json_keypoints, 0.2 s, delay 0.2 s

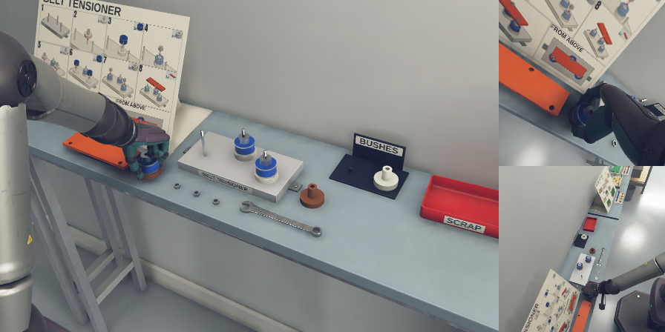R 533 167 902, 0 0 -100, 100 1 0, 38, tips 14 19 124, 23 71 125, 6 73 125, -10 43 56, -22 42 51. Base. Camera -100 -523 1641, 64 43 -64, 52 -85 -6
{"arm": {"points": [533.4, 167.0, 1021.8, 504.3, 166.6, 901.9, 562.3, 167.4, 901.8], "thumb": [14.1, 19.0, 124.2], "index": [23.4, 71.2, 125.0], "middle": [5.7, 72.8, 125.4], "ring": [-9.8, 42.7, 55.9], "little": [-22.1, 42.0, 50.9]}, "base": [0.0, 0.0, 0.000]}

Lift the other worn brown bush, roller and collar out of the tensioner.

{"arm": {"points": [533.4, 166.9, 1016.9, 511.6, 166.7, 896.9, 555.0, 167.3, 896.9], "thumb": [16.5, 45.6, 117.3], "index": [22.1, 59.2, 122.1], "middle": [5.6, 59.1, 121.3], "ring": [-10.0, 42.5, 56.0], "little": [-21.6, 41.4, 51.1]}, "base": [0.0, -0.1, 0.000]}
